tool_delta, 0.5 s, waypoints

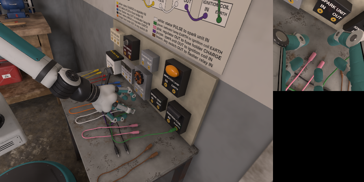R -17 442 500, 70 62 36, 23 28 -93, 60, tips 0 -38 146, 36 -12 146, 22 31 146, -23 31 146, -36 -12 146. Base. Camera 553, 3 59 80, 100 -5 0

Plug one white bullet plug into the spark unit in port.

R472466508496495563501t500500500i500500500m500500500r500500500l500500500
